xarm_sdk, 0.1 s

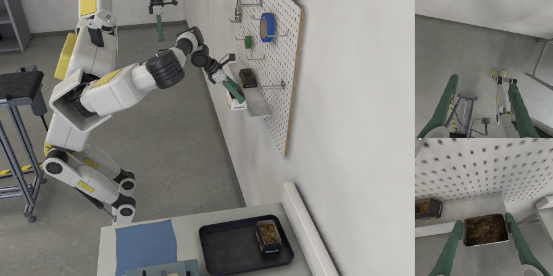R 695 -189 325, 64 0 -77, 0 -100 0, 102. L 395 372 405, 0 0 -100, 0 -100 0, 124. Camera 370 -1596 1152, 10 80 -59, 99 -15 -3
right.set_servo_cartesian([695.0, -188.7, 325.4, 179.9, -39.7, -0.1])
right.set_gripper_position(700)
left.set_servo_cartesian([395.1, 371.5, 404.5, -179.9, 0.0, 0.0])
left.set_gripper_position(850)

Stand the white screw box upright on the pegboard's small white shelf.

right.set_servo_cartesian([697.3, -160.1, 329.5, 179.9, -39.9, 0.0])
right.set_gripper_position(594)
left.set_servo_cartesian([394.4, 371.6, 404.6, -180.0, 0.0, 0.0])
